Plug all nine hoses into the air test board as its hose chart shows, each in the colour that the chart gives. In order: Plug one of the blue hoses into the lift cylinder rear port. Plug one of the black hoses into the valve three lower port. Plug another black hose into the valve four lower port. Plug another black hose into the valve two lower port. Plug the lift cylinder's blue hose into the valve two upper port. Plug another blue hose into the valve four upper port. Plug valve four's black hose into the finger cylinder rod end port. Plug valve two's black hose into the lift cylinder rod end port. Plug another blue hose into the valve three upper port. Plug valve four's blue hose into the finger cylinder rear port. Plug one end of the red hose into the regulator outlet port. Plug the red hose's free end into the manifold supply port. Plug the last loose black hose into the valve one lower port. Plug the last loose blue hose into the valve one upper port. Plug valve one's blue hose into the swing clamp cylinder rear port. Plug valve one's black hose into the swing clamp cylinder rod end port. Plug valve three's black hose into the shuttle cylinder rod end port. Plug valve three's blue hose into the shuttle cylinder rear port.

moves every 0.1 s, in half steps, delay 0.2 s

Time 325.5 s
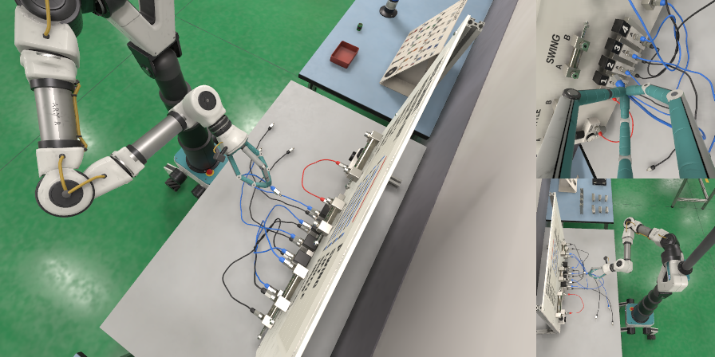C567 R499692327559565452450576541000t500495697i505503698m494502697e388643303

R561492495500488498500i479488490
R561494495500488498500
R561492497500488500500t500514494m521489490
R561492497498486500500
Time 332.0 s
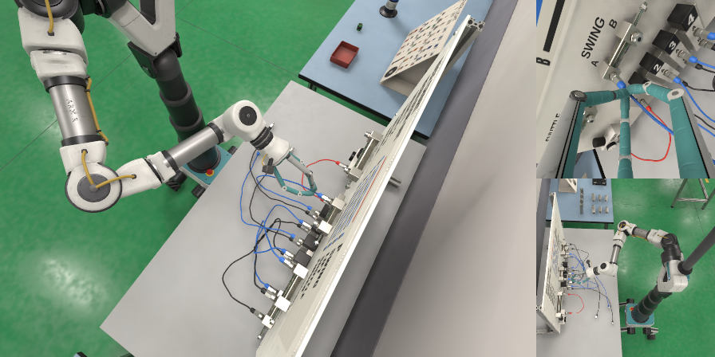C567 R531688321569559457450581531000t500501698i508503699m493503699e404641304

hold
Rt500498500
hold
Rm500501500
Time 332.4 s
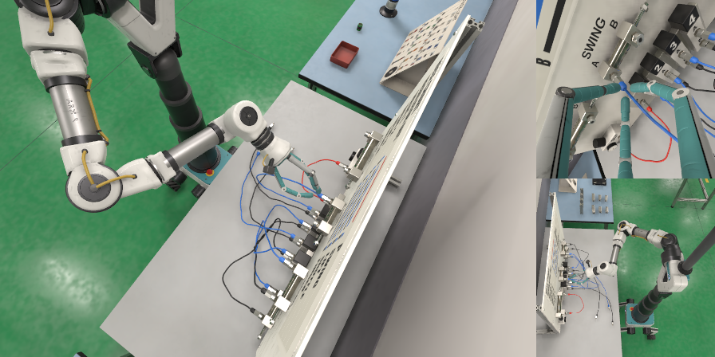C567 R531688321569559457450581531018t500484700i513508699m487507700e405641304

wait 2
R495494505
R491488509
R481478519500498500500
R471468534500494500500
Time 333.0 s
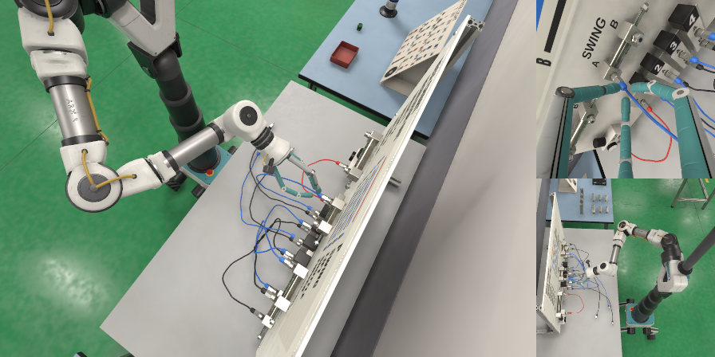C567 R531687321569559457450581531018t500484699i513508700m487508700e405641304

R461468561500488500500
R453474586500478502500
R450488608499472504500
R450498620499466504500
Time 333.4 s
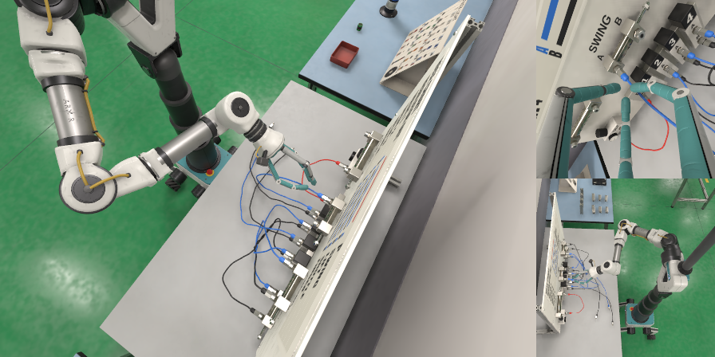C567 R526683327570559460449581529018t500484699i513508700m487508700e403640303

R452518622499462504500
R453538618499458504500
R454558611499456504500
R455574605501456504500
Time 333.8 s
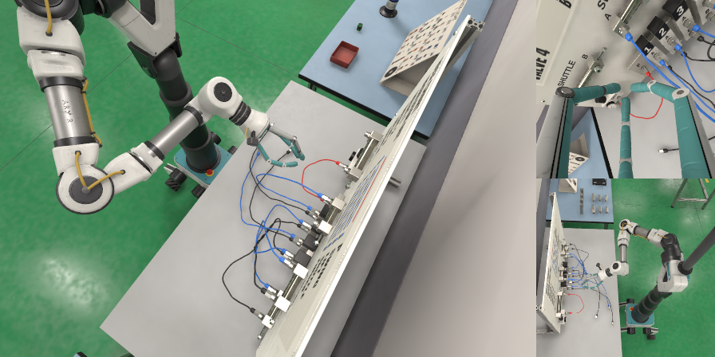C567 R519684347575560474442580518018t500484699i513508700m487508700e400641303

R457584601501456504500
R457588601501456504500
R459588601499454504500
R457588601499454504500
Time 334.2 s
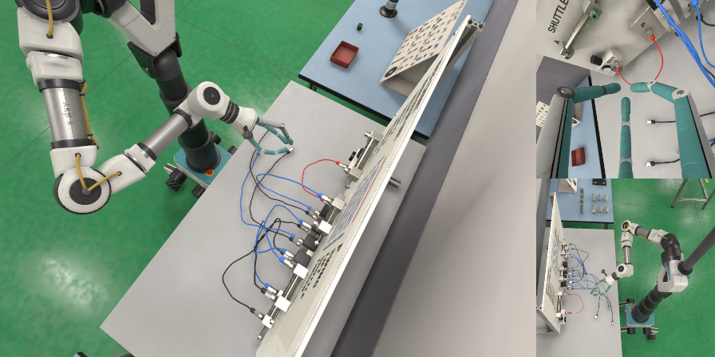C567 R512696365578562493438578503018t500484699i513508700m487508700e395645305

R460586597499456504500
R460586593501458504500
R464582582501460504500
R467580572501464504500
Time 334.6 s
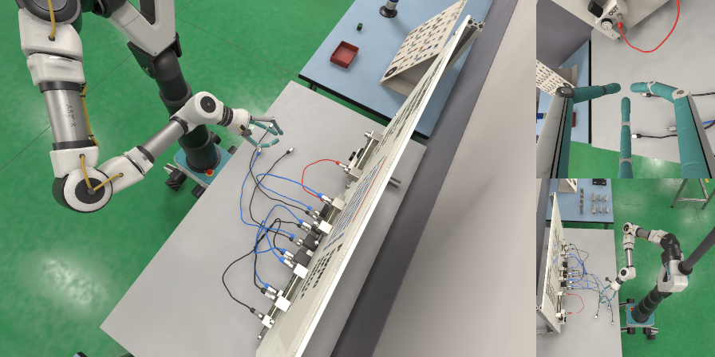C567 R505711382576564512438577487018t500484699i513508700m487508700e392650307

R469578564501466504500
R471576559499470504500
R470576554499470504500
R472574553500472502500
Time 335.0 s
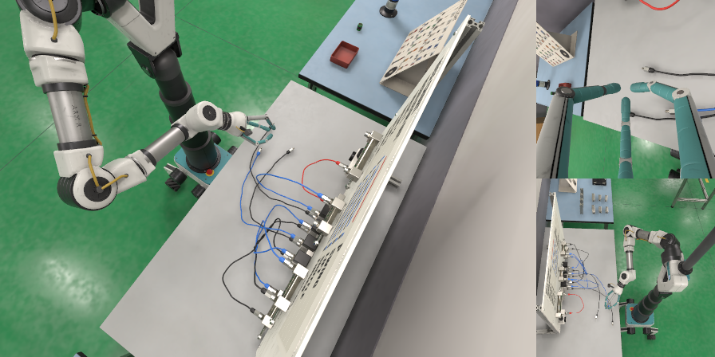C567 R500725395571565527440576475018t500484699i513508700m487508700e392653309

R472574553502472502500
R474570551502472502500
R478560543499476504500
R483544534500482502500
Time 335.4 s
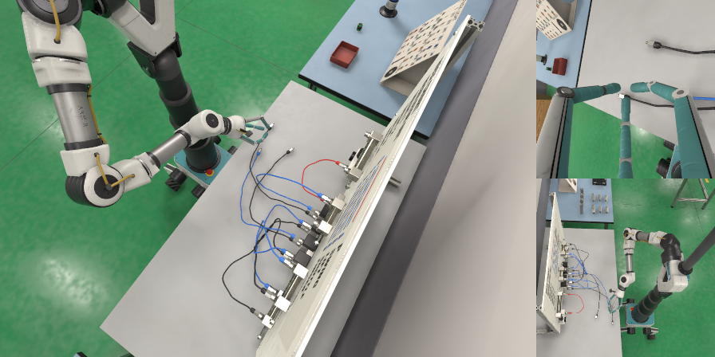C567 R495737404565566538444575466018t500484699i513508700m487508700e394657312

R489526521
hold
hold
hold
